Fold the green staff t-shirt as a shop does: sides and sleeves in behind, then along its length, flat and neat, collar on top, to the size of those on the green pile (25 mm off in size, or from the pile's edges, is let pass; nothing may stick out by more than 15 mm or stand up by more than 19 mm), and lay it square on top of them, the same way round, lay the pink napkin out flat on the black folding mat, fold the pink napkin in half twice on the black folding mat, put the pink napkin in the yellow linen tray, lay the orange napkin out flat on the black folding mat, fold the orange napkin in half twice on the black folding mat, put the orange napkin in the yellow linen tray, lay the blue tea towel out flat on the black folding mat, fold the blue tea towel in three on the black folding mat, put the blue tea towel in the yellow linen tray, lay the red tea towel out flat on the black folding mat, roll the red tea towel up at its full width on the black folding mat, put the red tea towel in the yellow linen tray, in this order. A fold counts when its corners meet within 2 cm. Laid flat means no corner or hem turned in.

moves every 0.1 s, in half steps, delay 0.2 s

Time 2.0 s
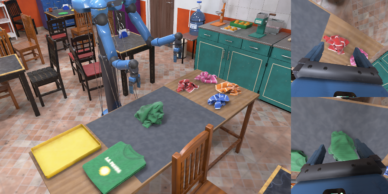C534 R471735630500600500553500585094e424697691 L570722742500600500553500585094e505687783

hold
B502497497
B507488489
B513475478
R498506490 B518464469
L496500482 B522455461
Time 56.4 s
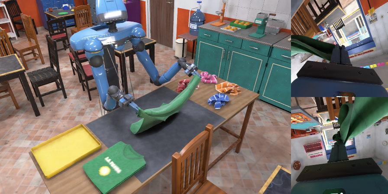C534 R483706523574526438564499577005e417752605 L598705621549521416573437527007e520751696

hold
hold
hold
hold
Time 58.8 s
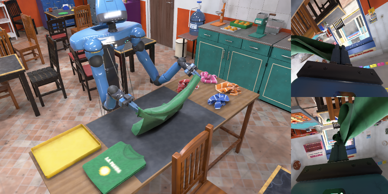C534 R483705523574526438564500577005e416752605 L598705621550521416572437527007e520751696

R502504496 L504504496502500500500
R508510490502502502500 L508510492504498500500
R514518484502504502500 L514518486504498500500
R518524478502504502500 L520526480504498500500
R524534470502502504500 L528532474504498500500
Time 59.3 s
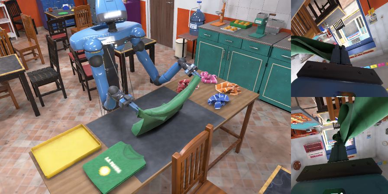C534 R483707522574527438564499576005e417752605 L599706621550522416572436526007e521751695

R529538464502502502500 L532538471504496500500
R533542461502504502500 L537546465504496500500
R537546459 L541552461504498500500
R541550457502504502500 L545554459504498500500
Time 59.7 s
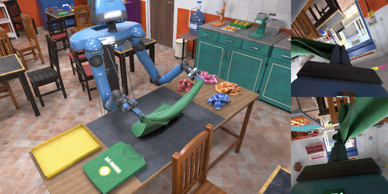C534 R489714516572529437566499575005e419751605 L605713615552525418572435526007e521750693

R543554457502504502500 L547552457504498500500
R543554455502502502500 L545552457504498500500
R541554455502502502500 L545552459504496500500
R539550457502504502500 L545552461504496500500
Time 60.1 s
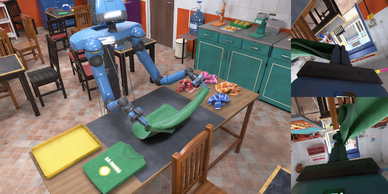C534 R498725506570531436568499574005e422749603 L614725605552527419572435525007e524747689

R537548459502504504500 L541550465504498500500
R535544461 L539546467504498500500
R531540462500504502500 L537540467504496500500
R525534468502504502500 L530534470504496502500
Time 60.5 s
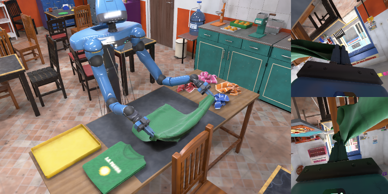C534 R507737496568534435569499572005e427744598 L624737596554530421571434524007e528742685

R518528474502502502500 L522528478504498500500
R512520482502502502500 L516518486504498500500
R508512490502504502500 L510510494504498500500
L504504498502498500500
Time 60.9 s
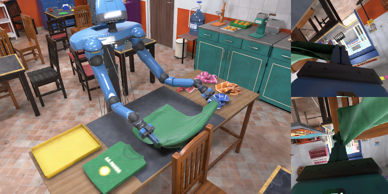C534 R513745489566536434570500571005e431738593 L631745589555532423571434523007e533736680

R500498500
hold
hold
hold
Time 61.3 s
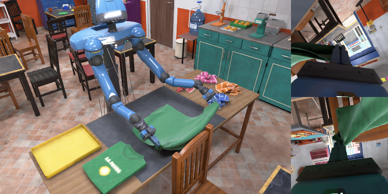C534 R514747487565537434571500570005e432737592 L632747588556534424571433523007e534734678

R500500500
R502500498 L500498502
hold
hold
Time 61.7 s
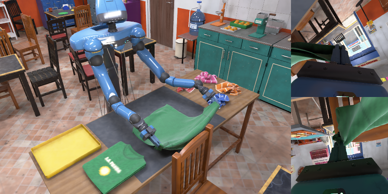C534 R514747487565537434571500570005e432737592 L632747588556534424571433523007e534734678

hold
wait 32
R498512500502500504500 L500514502504500502500
R498528498506500506500 L500532502506500504500
R498540498506500506500 L502540500506500506500
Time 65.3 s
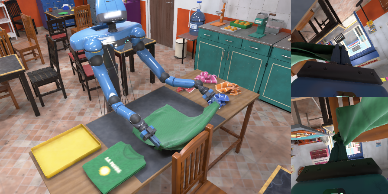C534 R514747487565537434571500570005e432736592 L632747589556534425571433522007e534734678

R498546502506500506500 L500542502508500506500
R494540506508500508500 L496538508508500506500
R490530512510500510500 L490530514508500506500
R482526520510502510500 L482524524508498506500
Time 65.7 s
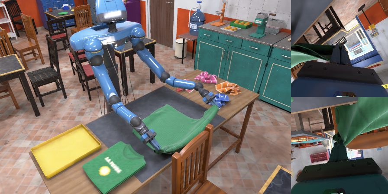C534 R514757487563544436571500570005e433735591 L632756589554541427574435519007e535733678

R474524528510502510500 L476522530506500506500
R472522530510500508500 L473522532506500504500
R472522530510500508500 L475522532508500504500
R471526532510500510500 L475524532508500506500
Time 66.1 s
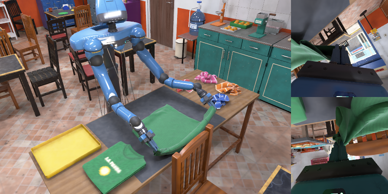C534 R509762492559553439572500570005e431738594 L628762594552547429577438515007e532737680

R471528532510500510500 L473528534508500508500
R469530534510500510500 L469530536510500508500
R467530535512500512500 L469530538510500506500
R467530533512500512500 L471528536508500506500
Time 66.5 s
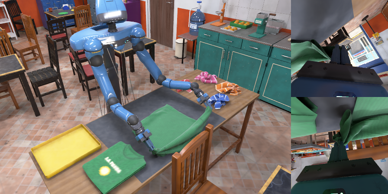C534 R503768499555562444571500570005e428743598 L622768601550554432580441512007e527743685

R470526530510500510500 L473526532508500506500
R476520524510500510500 L482520522510500506500
R482514516510500510500 L488514514510500506500
R492508508 L494506508
